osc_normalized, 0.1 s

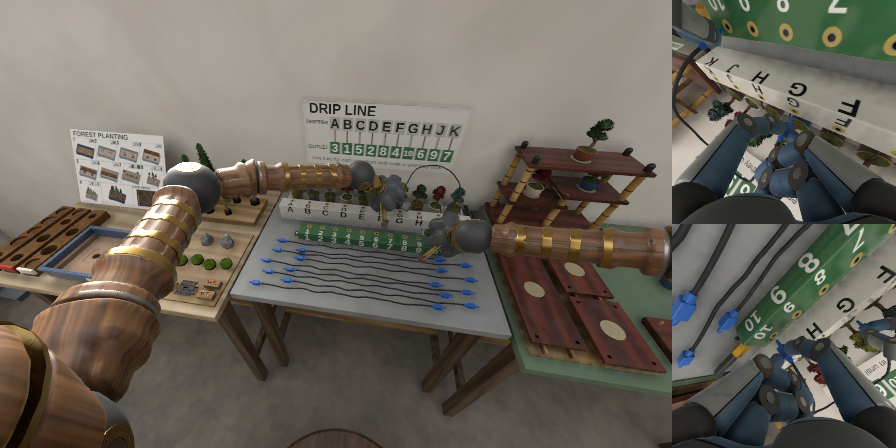R 782 -229 77, 72 2 -69, 69 2 72, 0, tips 0 32 123, 14 0 178, 0 -30 67, -14 1 178. L 885 -101 111, 51 -51 -69, -49 49 -72, 0, tips 0 -32 123, 9 0 174, 0 29 67, -19 0 178. Base. Camera 120 12 701, 72 12 -68, 16 -99 0

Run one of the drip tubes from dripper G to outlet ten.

[-0.001, 0.000, -0.020, 0.000, 0.000, 0.000, 1.00, 0.000, 0.000, 0.000, 0.000, 0.000, 0.000, 0.000, 0.000, 0.000, 0.000, 0.000, 0.000, -0.002, -0.011, -0.025, 0.038, -0.048, 0.000, 1.00, 0.000, 0.000, 0.000, 0.000, 0.000, 0.000, 0.000, 0.000, 0.000, 0.000, 0.000, 0.000, 0.000, 0.000, 0.000]
